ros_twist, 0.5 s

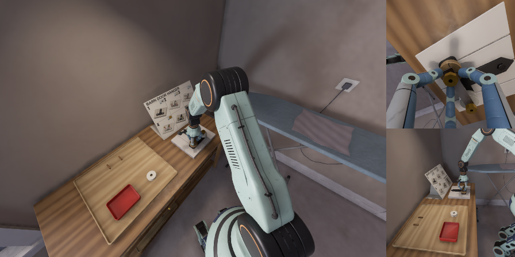R 506 -39 82, -1 0 -100, 83 -56 -1, 36, tips 0 -26 146, 23 13 147, -23 13 147. Base. Camera 43 178 790, 60 -27 -75, -42 -91 0

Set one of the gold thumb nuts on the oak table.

twist: {linear: {x: 0.000, y: 0.000, z: 0.000}, angular: {x: 0.00, y: 0.00, z: -0.01}}
gripper: {position: 0.026}
thumb: {thumb_x: 0.000, thumb_y: 0.010, thumb_z: 0.000}
index: {index_x: -0.010, index_y: -0.004, index_z: 0.000}
middle: {middle_x: 0.007, middle_y: -0.003, middle_z: 0.000}
cmd_vel: {linear: {x: 0.000, y: 0.000}, angular: {z: 0.000}}
